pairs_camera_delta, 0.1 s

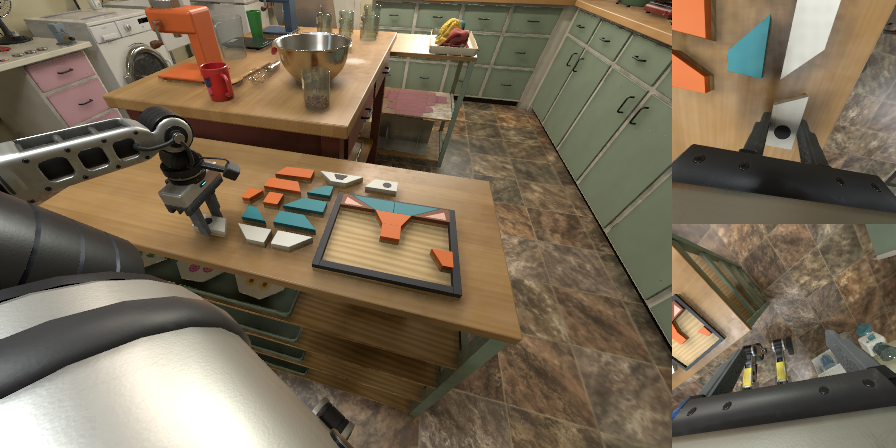R 460 4 166, 0 70 72, 78 45 -44, 110. L -270 -4 573, 0 70 72, -24 69 -68, 36. Base. Head 39 46. Camera 435, 0 -70 -72

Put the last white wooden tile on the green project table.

R: position x=+0 y=+0 z=+0 | L: position x=+1 y=+5 z=+5 rotation rx=+0.3 ry=+0.1 rz=-0.1 grip=-9 | base forward=+0 left=+0 turn_left=+0.0 | head pan=-0.2 tilt=+0.0
